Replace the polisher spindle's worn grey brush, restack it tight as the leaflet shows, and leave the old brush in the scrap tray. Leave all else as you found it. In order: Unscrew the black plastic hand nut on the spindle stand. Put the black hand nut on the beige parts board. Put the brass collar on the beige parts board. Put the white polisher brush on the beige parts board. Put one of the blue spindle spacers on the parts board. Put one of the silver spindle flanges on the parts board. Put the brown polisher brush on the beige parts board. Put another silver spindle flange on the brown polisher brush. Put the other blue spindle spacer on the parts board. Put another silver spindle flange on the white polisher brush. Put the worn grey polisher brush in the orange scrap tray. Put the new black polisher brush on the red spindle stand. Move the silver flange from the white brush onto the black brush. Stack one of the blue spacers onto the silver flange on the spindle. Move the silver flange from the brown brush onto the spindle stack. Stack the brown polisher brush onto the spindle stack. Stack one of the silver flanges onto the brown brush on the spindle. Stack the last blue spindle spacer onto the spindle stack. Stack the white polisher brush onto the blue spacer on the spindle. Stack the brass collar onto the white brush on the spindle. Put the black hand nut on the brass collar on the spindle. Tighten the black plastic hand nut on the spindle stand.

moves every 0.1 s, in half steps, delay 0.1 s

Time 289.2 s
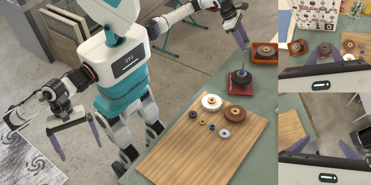C546 R412708380511594468406500467128e346691413 L597720517547585477456501410050e548698595

L501512504
L500514502
L500510500
L500506500
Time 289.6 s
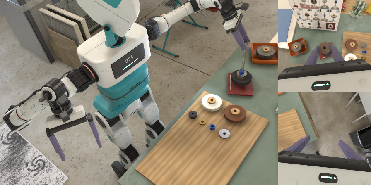C546 R412709380511594468406500467128e346691413 L598723519547585478456501410050e547699597

hold
hold
L500500500
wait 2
L502500498
L502502498
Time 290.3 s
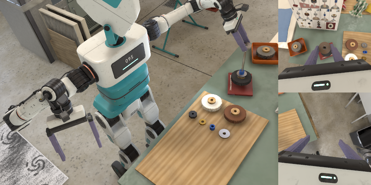C546 R412709380511594468406500467128e346691413 L598723519547585478456501410050e547699597

L502506500
L504506499
L502506500
L502508500
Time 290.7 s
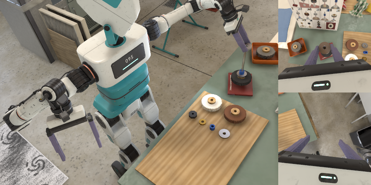C546 R412709380511594468406500467128e346691413 L598725518547585478456501410050e547699597

L502508500
L500508500
L500510500
L500512500
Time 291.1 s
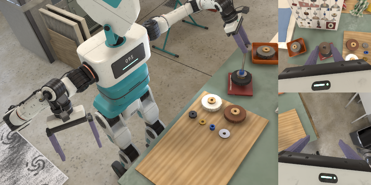C546 R412709380511594468406500467128e346691413 L598726518547585478456501410050e547700597

L500512500
L500512502
L500514502
L498514500
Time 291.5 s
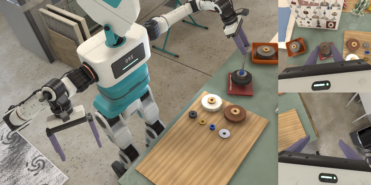C546 R412709380511594468406500467128e346691413 L599729518547585478456501410050e546701598

L498516498
L500520500
L500524502
L498528502
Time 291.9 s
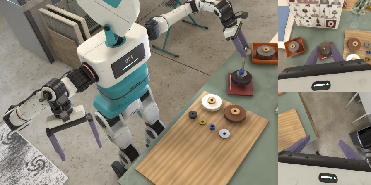C546 R412709380511594468406500467128e346691413 L598733518547585478456501410050e545701599

L500530500
L500532500
L500532500
L500530500
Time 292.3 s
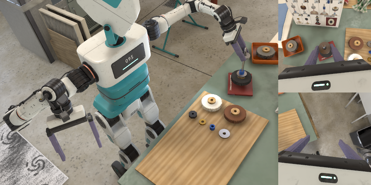C546 R412709380511594468406500467128e346691413 L598740518547585478456501410050e544702601

L500530500
L500530498
L500530498
L500530500
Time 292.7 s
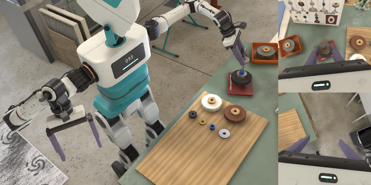C546 R412709380511594468406500467128e346691413 L598747518547585478456501410050e543703602

L500530502
L500530502
L500530502
L500530500
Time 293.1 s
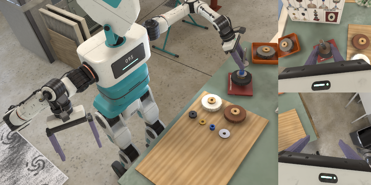C546 R412709380511594468406500467128e346691413 L598754518547585478456501410050e542704604

L500528500
L498530500
L498524500
L500518498
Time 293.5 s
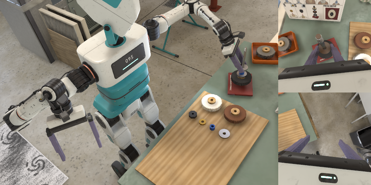C546 R412709380511594468406500467128e346691413 L598760518547585478456501410050e542704604

L500514498
L500510498
L500508500
hold
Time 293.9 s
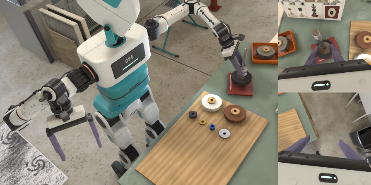C546 R412709380511594468406500467128e346691413 L598763518547585478456501410050e542705604

L500502502
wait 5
L500500500500500500490
hold
L500500500500500500524
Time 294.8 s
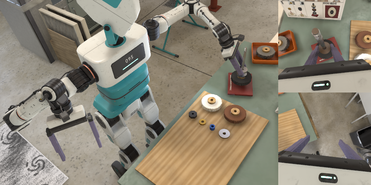C546 R412709380511594468406500467128e346691413 L598764518547585478456501410050e542705604

hold
hold
hold
hold
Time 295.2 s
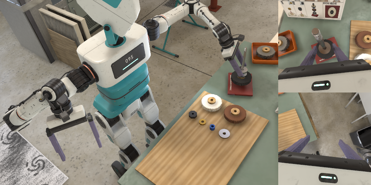C546 R412709380511594468406500467128e346691413 L598764518547585478456501410074e542705604

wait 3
L500498500
L500492500
L496484503
L491480506
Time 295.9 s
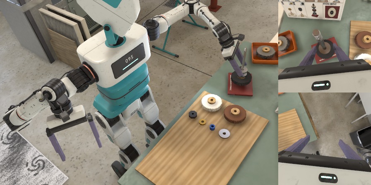C546 R412709380511594468406500467128e346691413 L598763518547585478456501410074e542705604

L480480510
L468482513
L460484516
L456486517
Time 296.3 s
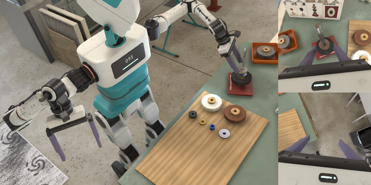C546 R412709380511594468406500467128e346691413 L593758521547585478456501410074e539704607

L455486511
L455484499
L457482478
L463482457
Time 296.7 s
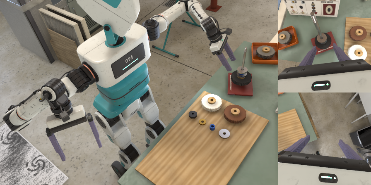C546 R412708380511594468406500467128e346691413 L583755522548585478456501410074e536704611

L468490443501502504500
L473496436503504505503
Re500502500 L481506428506508511500e550492427
L490514422509512516497
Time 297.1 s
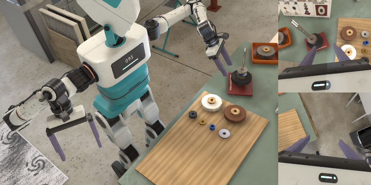C546 R412708380511594468406500467128e346691413 L576753509544587478454501411074e545704600

L500518418510516518500
L504524418512518520493
L506524417515516522493
L503524416515516522500
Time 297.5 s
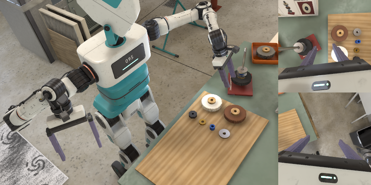C546 R412708380511594468406500467128e346691413 L576757491528594482444502417068e555702580

L499526416514518520500
L500528418514518518497
L500530420514516518500
L501532426513514516494e490502392
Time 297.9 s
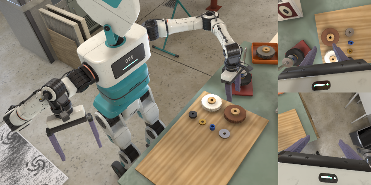C546 R412708380511594468405500467128e346691413 L575763473511599492433501426070e559702555

L503536444510512510500
L503536465507508505500
L503538485502504502500
L503538495
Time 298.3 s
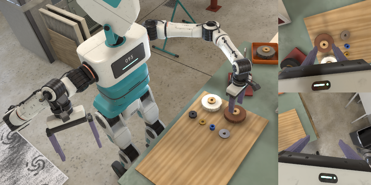C546 R412709380511594468406500467128e346691413 L575771462502600499427501431064e556704535

L502532500
L500524500
L502518500
L502516502
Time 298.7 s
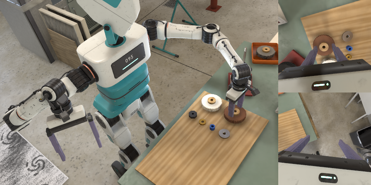C546 R412709380511594468406500467128e346691413 L575778462503600499427501431064e556707535

L502512502
L500506502
hold
L500500500
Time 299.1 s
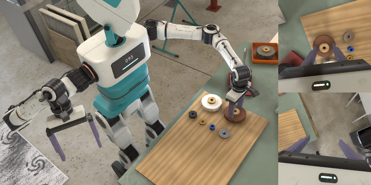C546 R412709380511594468406500467128e346691413 L576780463503600499427501431064e556709535

hold
hold
L500500502
L502500502500500500492
L502500502
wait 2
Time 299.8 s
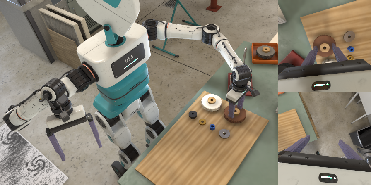C546 R412709380511594468406500467128e346691413 L576780463503600499427501431064e556709535

hold
hold
hold
L500500500500500500492
hold
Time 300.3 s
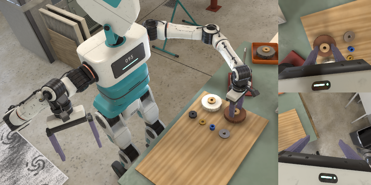C546 R412709380511594468406500467128e346691413 L576780463503600499427501431048e556709535

L500500500500500500492
hold
L500500500500500500492
hold
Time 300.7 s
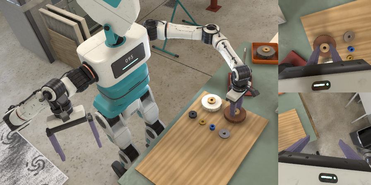C546 R412709380511594468406500467128e346691413 L576780463503600498427501431042e556709535

L500500500500500500492
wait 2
L500496502
L500492502
L502480500
L502468502
L501452504
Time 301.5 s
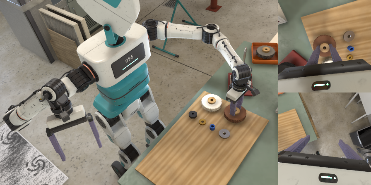C546 R412709380511594468406500467128e346691413 L576778463503600498427501431041e556708536

L502440508
L508428519e503462514
L512424528
L513420534
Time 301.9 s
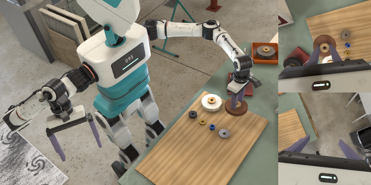C546 R412709380511594468406500467128e346691413 L577765465503600498427501431041e557702538

L512420538
L515420542
L515418542
L514416540
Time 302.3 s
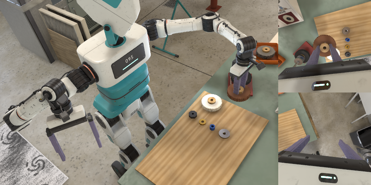C546 R412708380511594468406500467128e346691413 L580748473503600498427501431041e557695544

L516416538e495456513
L516418538e489444515
L516420538e484436513
L518420537e482436510
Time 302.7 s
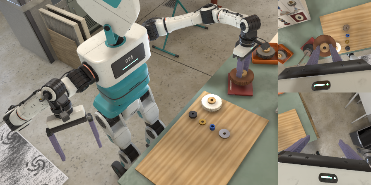C546 R412709380511594468405500467128e346691413 L584729482503600498427501432041e556686548

L518424537e481442508
L517436542e482452514
L515450546502500500500e486462519
L516472550e492480530
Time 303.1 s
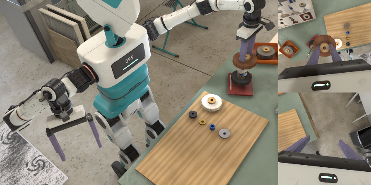C546 R412709380511594468406500467128e346691413 L587713491502600498427501431041e552673551

L517490556e496490540
L518498560e497494546
L519500562e499500543
L519500562
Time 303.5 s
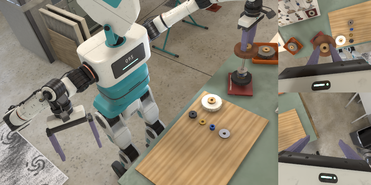C546 R412709380511594468406500467128e346691413 L591709503503600499427501431041e551670559

L520500559
L519500551
L515502542
L509508525
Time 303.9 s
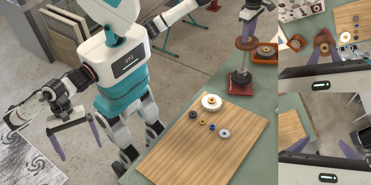C546 R412709380511594468406500467128e346691413 L596710516502600499427501431041e551672567

L504512511
L501512504
L500512502
L502510500
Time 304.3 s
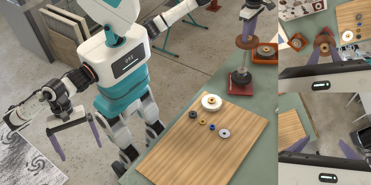C546 R412709380511594468406500467128e346691413 L597712519503600499427501431041e551674570

L502506500
L500502500
hold
hold
